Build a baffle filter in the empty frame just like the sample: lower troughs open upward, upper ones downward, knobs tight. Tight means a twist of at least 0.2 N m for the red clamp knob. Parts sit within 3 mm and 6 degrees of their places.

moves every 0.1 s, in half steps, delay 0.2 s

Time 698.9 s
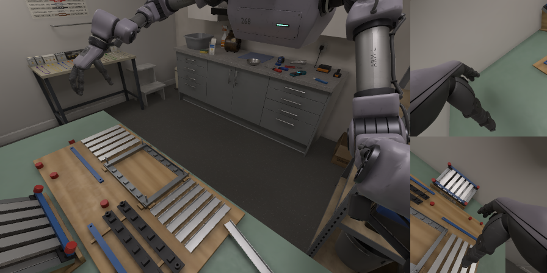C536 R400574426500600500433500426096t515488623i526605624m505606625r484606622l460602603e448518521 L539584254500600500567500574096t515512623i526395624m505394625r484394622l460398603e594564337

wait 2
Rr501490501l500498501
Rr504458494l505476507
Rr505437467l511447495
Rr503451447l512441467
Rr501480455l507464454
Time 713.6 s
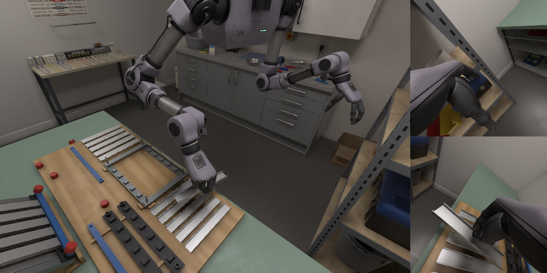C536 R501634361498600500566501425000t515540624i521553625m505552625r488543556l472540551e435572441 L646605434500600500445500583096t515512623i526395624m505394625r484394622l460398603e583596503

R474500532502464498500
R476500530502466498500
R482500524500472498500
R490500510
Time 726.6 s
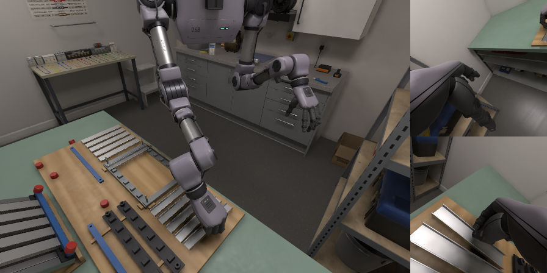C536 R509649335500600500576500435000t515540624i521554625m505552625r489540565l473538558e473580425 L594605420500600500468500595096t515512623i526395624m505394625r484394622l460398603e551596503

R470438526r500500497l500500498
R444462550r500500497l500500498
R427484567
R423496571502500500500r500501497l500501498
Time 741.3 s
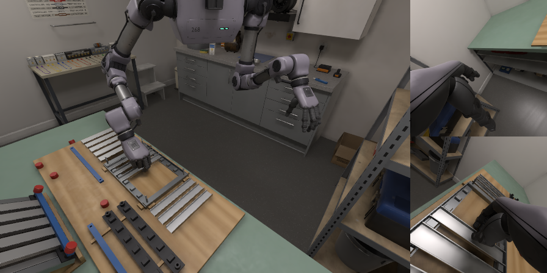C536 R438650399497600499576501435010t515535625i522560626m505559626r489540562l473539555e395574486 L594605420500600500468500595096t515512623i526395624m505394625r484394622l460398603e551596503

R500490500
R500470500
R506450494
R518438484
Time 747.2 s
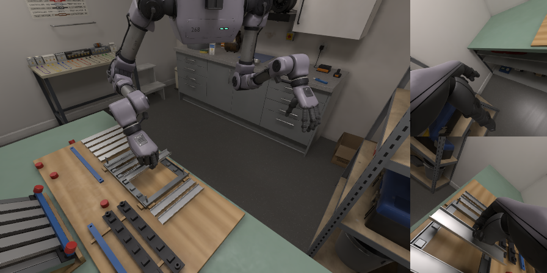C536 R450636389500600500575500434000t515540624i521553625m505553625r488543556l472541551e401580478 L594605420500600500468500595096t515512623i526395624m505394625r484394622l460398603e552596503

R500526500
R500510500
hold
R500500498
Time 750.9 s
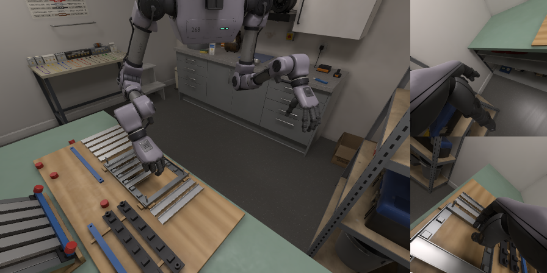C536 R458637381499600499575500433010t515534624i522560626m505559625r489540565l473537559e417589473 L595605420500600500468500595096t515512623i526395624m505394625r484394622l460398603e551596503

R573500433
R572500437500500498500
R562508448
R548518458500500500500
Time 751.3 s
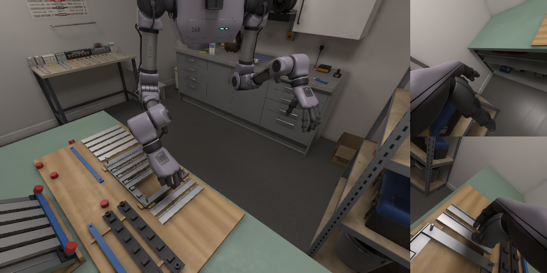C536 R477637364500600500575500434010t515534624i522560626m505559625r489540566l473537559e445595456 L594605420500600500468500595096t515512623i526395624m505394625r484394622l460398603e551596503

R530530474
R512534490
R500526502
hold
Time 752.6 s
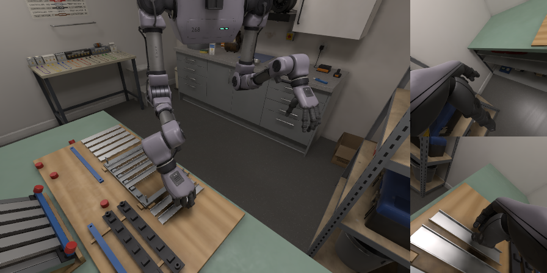C536 R485649356500600500576500435010t515534624i522560626m505559625r489540566l473537559e453593449 L594605420500600500468500595096t515512623i526395624m505394625r484394622l460398603e551596503

R500508500
hold
hold
Rt500501500i500497499m500498500
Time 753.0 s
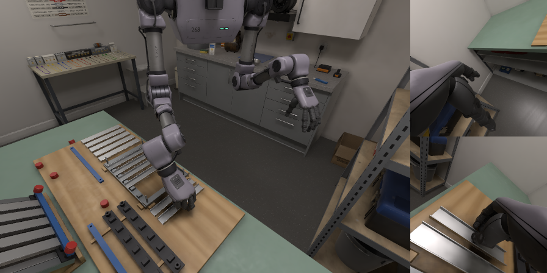C536 R485652356500600500576500435010t515534624i522560626m505559625r489540566l473537559e453593449 L594605420500600500468500595096t515512623i526395624m505394625r484394622l460398603e551596503

Rt500504500i499494499m500495500
Ri500495500
Rt500504500i500496500m500495500
Rt500504500i500496500m500495500
Rt500504500i500496500
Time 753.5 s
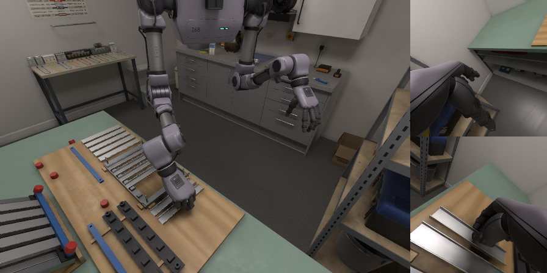C536 R485652356500600500576500435003t515537624i521555625m505555625r489540566l473537559e453593449 L594605420500600500468500595096t515512623i526395624m505394625r484394622l460398603e551596503

Rt501500500i500499500m500499499
Rt501505498i500498499m500497498r500500499
R498498500t501509497i500496498m500496498r500500497l500500497
R500482500m500496498
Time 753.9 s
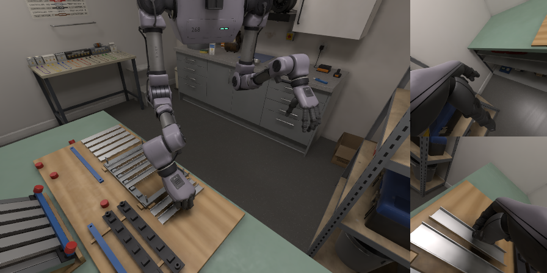C536 R485652356500600500576500435000t515538625i521553626m505553626r489540566l473537559e453593449 L594605420500600500468500595096t515512623i526395624m505394625r484394622l460398603e551596503

R500460500m500496498r500500497
R500436500r500500497l500500498
R492424504i500495498r500500497l500500498
R468438528
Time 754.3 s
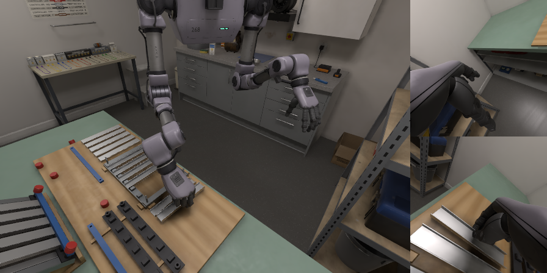C536 R485646357500600500576500435000t515540624i521553625m505552625r489540562l473537556e452594450 L594605420500600500468500595096t515512623i526395624m505394625r484394622l460398603e551596503

R440464554r500501497l500501498
R427488569
R423496571502500500500
R423500571r500501498l500501498
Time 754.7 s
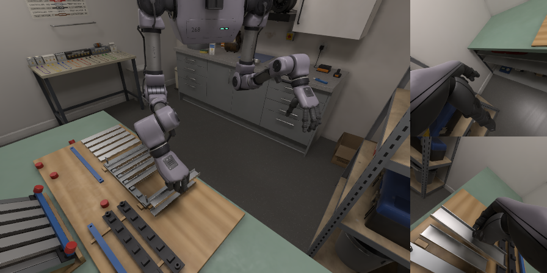C536 R476634364500600499576500435000t515540624i521553625m505552625r488541559l473538554e439595459 L594605420500600500468500595096t515512623i526395624m505394625r484394622l460398603e551596503

R425504571
R438520558
R456536540502502498500
R478544520r500501499l500501499
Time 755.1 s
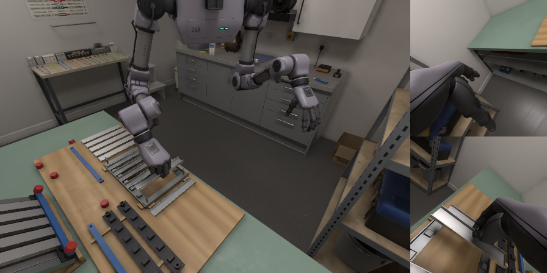C536 R462634378500600500576500435000t515540624i521553625m505552625r488542557l472539552e421591470 L594605420500600500468500595096t515512623i526395624m505394625r484394622l460398603e552596503

R492542508
R500528502
R500512500
hold
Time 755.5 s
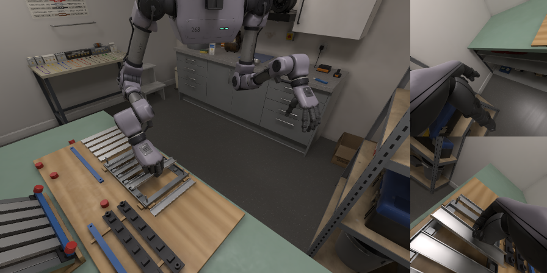C536 R456644384501600501575500434000t515540624i521553625m505552625r488543556l472540551e415588475 L595605420500600500468500595096t515512623i526395624m505394625r484394622l460398603e551596503

hold
hold
R500512498500494504500
R500522498500490506500
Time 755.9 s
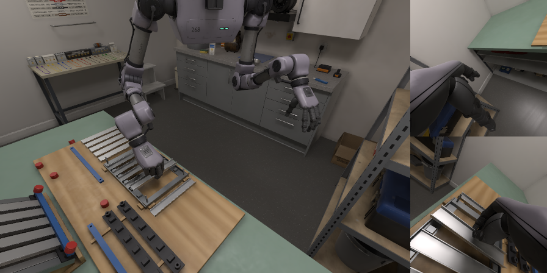C536 R456644384501600500575500434000t515540624i521553625m505552625r488543555l472540551e415588475 L594605420500600500468500595096t515512623i526395624m505394625r484394622l460398603e551596503

R500522498500492504500
R500516500
R500514500
R500512500
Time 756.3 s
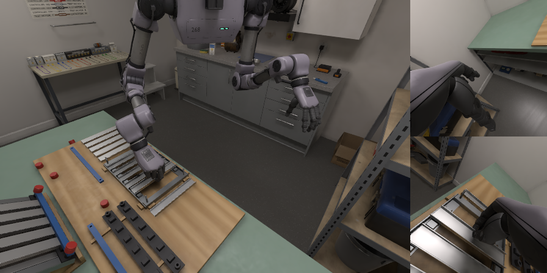C536 R456649384498600500578502438000t515540624i521553625m505552625r488543555l472540551e418589474 L594605420500600500468500595096t515512623i526395624m505394625r484394622l460398603e551596503

R500508500
hold
hold
Rt500506498i500497499m500497499
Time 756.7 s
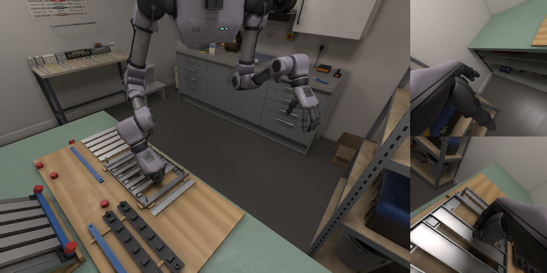C536 R456651383498600500578502438000t515540624i521553625m505552625r488543555l472540551e418590474 L594605420500600500468500595096t515512623i526395624m505394625r484394622l460398603e551596503

Rt500502500i500499500m500499500
Rt500499500i500501500m500501500
hold
Rt500499500i500501500
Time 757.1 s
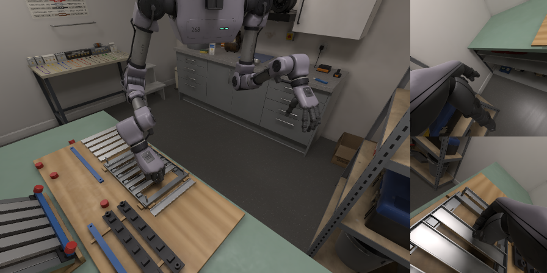C536 R456650383498600500578502438000t515539625i521553625m505552626r488543555l472540551e418590474 L594605420500600500468500595096t515512623i526395624m505394625r484394622l460398603e551596503

Rt500499500i500501500m500501500
Rt500497500i500503500m500503500
hold
Rt500499500i500503500m500504500r500498504l500499503
Rr500499505l501498505
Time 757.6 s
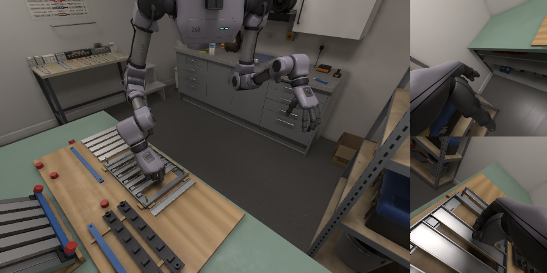C536 R456650383498600500578502438004t515536624i521556625m505555625r488543555l472540551e418590474 L594605420500600500468500595096t515512623i526395624m505394625r484394622l460398603e551596503

R500498500r500499505l501498506
R500482500r500499506l500499505
R500462500
R506444494r500499504l500500502
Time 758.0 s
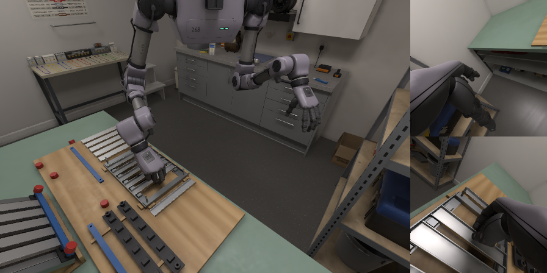C536 R456650384498600500578502438007t515536625i521558625m505558625r488541561l473538556e418589474 L594605420500600500468500595096t515512623i526395624m505394625r484394622l460398603e551596503

R518434482498502498500
R544454460494504490500
R566484444492506486500
R568506441492506486500
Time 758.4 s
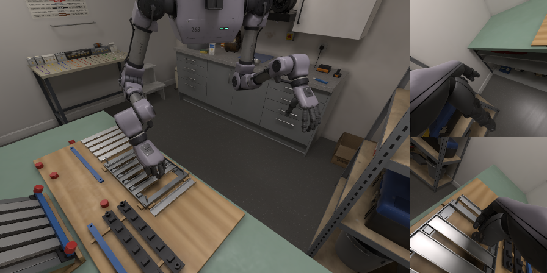C536 R457639382498600500578501438007t515536625i521558625m505558625r489540566l473538559e416589473 L594605420500600500468500595096t515512623i526395624m505394625r484394622l460398603e551596503

R558516450492504488500
R532528472494502492500
R512536492
R502528500
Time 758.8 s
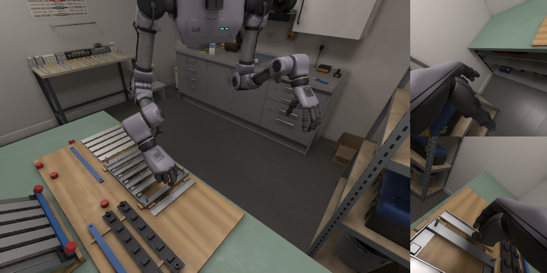C536 R472639369509599493575489435007t515536625i521558625m505558625r489540566l473538559e432594465 L595605420500600500468500595096t515512623i526395624m505394625r484394622l460398603e551596503

R500512500
hold
hold
hold
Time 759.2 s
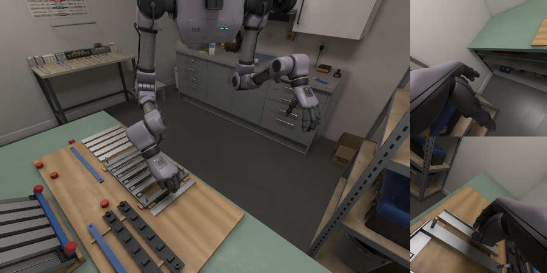C536 R473644368510599493575488435007t515536625i521558625m505558625r489540566l473538559e433594465 L594605420500600500468500595096t515512623i526395624m505394625r484394622l460398603e551596503

hold
R496514500
R494526498498500500500
R496528498
R500522500
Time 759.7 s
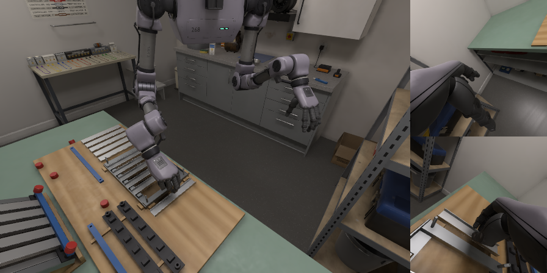C536 R472646368509599492575488435007t515536625i521558625m505558625r489540566l473538559e433594465 L594605420500600500468500595096t515512623i526395624m505394625r484394622l460398603e551596503

R502518500
R502516500
hold
Rt500499500
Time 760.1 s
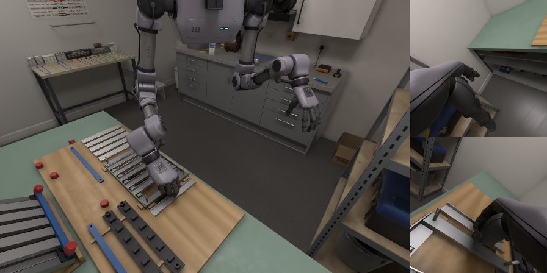C536 R472651368510599492575487435007t515536624i521558625m505558625r489540566l473538559e434594465 L594605420500600500468500595096t515512623i526395624m505394625r484394622l460398603e551596503

Rt501498500
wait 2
Rt500497501
Rt500501501i500497500m500496500
Rt500503501i500495500m500495500
Rt500504500i500495500m500495500
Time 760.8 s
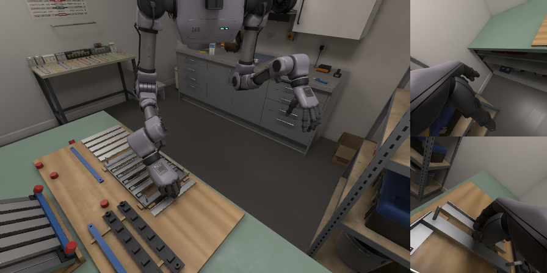C536 R472651368509599492575487435006t515537624i521558625m505558625r489540566l473538559e434594465 L594605420500600500468500595096t515512623i526395624m505394625r484394622l460398603e551596503

Rt500504500i500496500
R500500498t500506498i500498499m500497499r500500499
Rt501510496i500496498m500496497r500500497l500500497
R500492500
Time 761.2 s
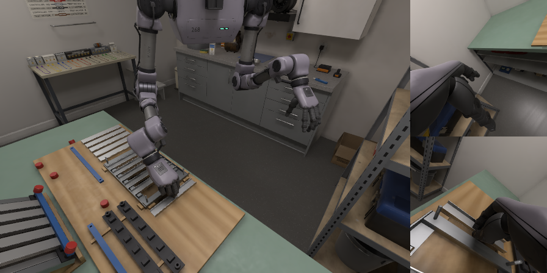C536 R472652368509599492575487435000t515539625i521553626m505553626r489540566l473538559e434594465 L594605420500600500468500595096t515512623i526395624m505394625r484394622l460398603e551596503

R500476500t501509497i500495498m500495498r500500497
R500458500i500494498r500500497l500500498
R500440498l500500498
R488434508r500500497l500500498
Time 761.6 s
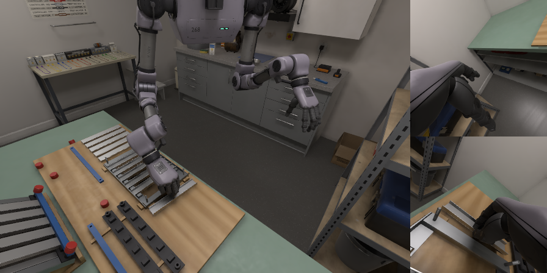C536 R472648368509599492575487435000t515541624i521554625m505553625r489540562l473538556e433594465 L594605420500600500468500595096t515512623i526395624m505394625r484394622l460398603e551596503

R470440526l500501498
R452462546502500500500r500501497l500501498
R440484558
R444510552r500501498l500501498
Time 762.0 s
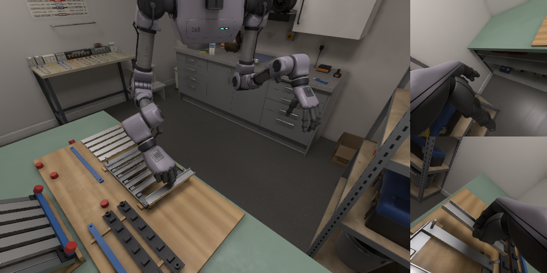C536 R469636371509599491575487435000t515540624i521553625m505552625r489540559l473538554e427593467 L595605420500600500468500595096t515512623i526395624m505394625r484394622l460398603e551596503

R460534538
R480544520
R494542508r500501499l500501499
R500530500
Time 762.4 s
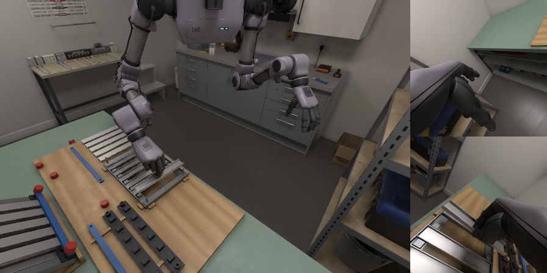C536 R458638381509599492575488435000t515540624i521553625m505552625r488541557l472539551e410586476 L594605420500600500468500595096t515512623i526395624m505394625r484394622l460398603e551596503

R500516498
hold
hold
hold
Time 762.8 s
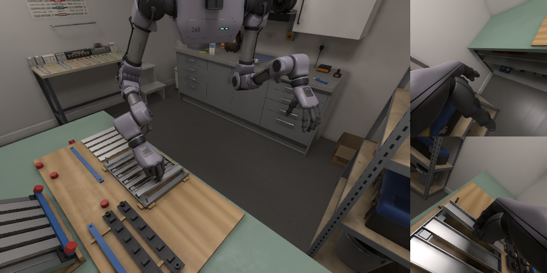C536 R457644382509599492575488435000t515540624i521553625m505552625r488542556l472540550e412586477 L595605420500600500468500595096t515512623i526395624m505394625r484394622l460398603e551596503

hold
R504512496496494498500
R506522492492488496500
R504522492494490496500
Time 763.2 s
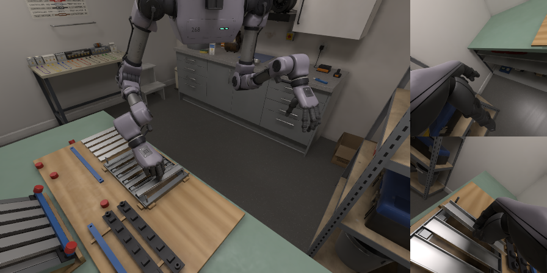C536 R458645382510599491576487436000t515540624i521553625m505552625r488542556l472540550e412587477 L594605420500600500468500595096t515512623i526395624m505394625r484394622l460398603e551596503

R500518496
R500514500
R502512500
R500510500
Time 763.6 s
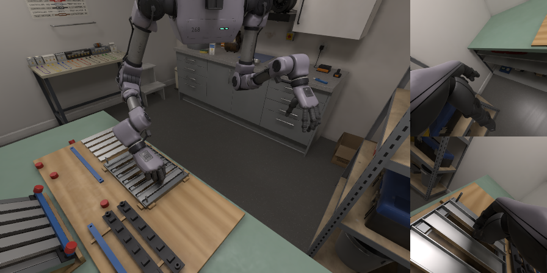C536 R458650381512599489578484440000t515540624i521553625m505552625r488542556l472540550e413587475 L594605420500600500468500595096t515512623i526395624m505394625r484394622l460398603e551596503

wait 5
R498500502
hold
hold
Rt501506498i500496498m500497498
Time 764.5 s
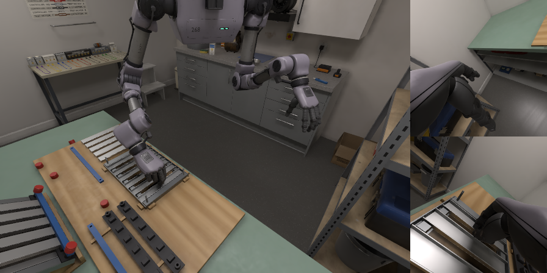C536 R458651381512599489578484440000t515541624i521553625m505552625r488542556l472540550e414588475 L595605420500600500468500595096t515512623i526395624m505394625r484394622l460398603e551596503

Rt500502499i500499499m500499499
Rt500499500i500501500m500501500
hold
Rt500498500
Ri500501500m500501500
Rt500495501i500502500m500503500
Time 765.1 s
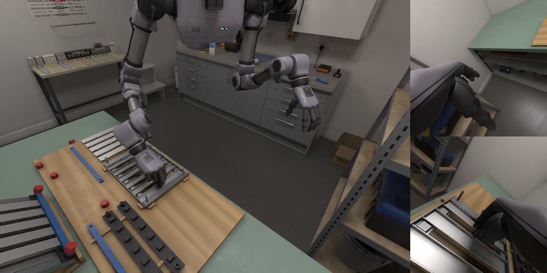C536 R458651381512599489578484440000t515541624i521556626m505554626r488542556l472540550e414588475 L595605420500600500468500595096t515512623i526395624m505394625r484394622l460398603e551596503

Rt500494501i500502500
hold
R498502502t500493501
R498500502t500493501
R500488502t499492502
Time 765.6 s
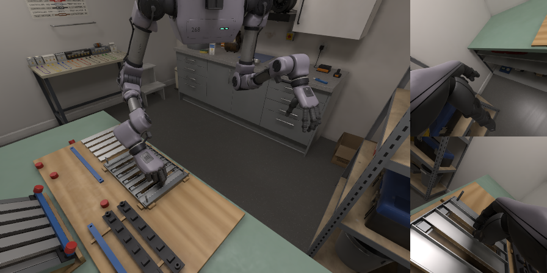C536 R458651381512599489578484440002t515540623i521558626m505557626r488542556l472540550e414588475 L595605420500600500468500595096t515512623i526395624m505394625r484394622l460398603e551596503

R500474500t499492502
R500458500
R500448500
R500452498t500502500r500499503l500499503
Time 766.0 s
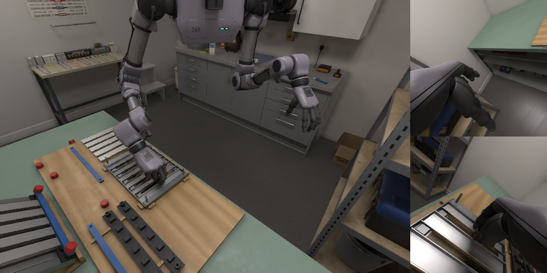C536 R459648381512599489578484440007t515535624i521558626m505557626r488542556l472540550e413587475 L595605420500600500468500595096t515512623i526395624m505394625r484394622l460398603e551596503

R500462498t500504500r500498506l500499504
R500480500r500498508l500499504
Rl500499505
Rr500500504
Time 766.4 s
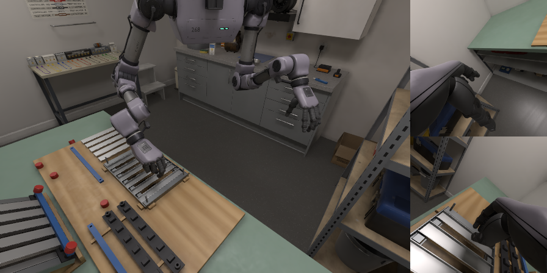C536 R458637381512599489578484440008t515535625i521558626m505557626r489541560l472539554e407584475 L594605420500600500468500595096t515512623i526395624m505394625r484394622l460398603e551596503

R500500500l500499504
R500500496500502500500
R498500482502514500500t500496500i500504500m500504500
R496500468504526500500t500493500i501507500m500508500
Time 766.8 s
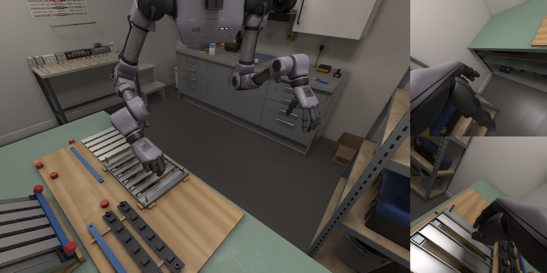C536 R458637381512599489578484440007t515536625i521558626m505557626r489540565l473538558e407584475 L594605420500600500468500595096t515512623i526395624m505394625r484394622l460398603e551596503

R494498458504534500500t500490500i501510500m500510500
R494498454504536502500t500489500i501510500m500511500
R494500454504538502500t500491500i501508500m500508500
R494500454502536500500
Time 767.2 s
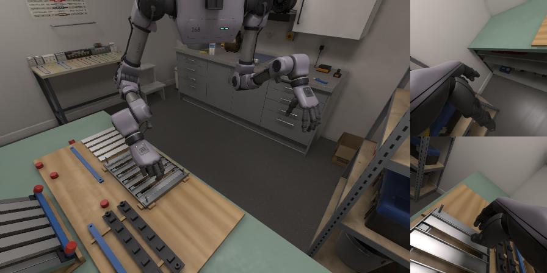C536 R457637373510599490565486425024t515528625i522567626m505567626r489540566l473538560e415588472 L594605420500600500468500595096t515512623i526395624m505394625r484394622l460398603e551596503

R494500454502538500500
R494500454504538502500
R494500454504536502500
R494500452502536502500
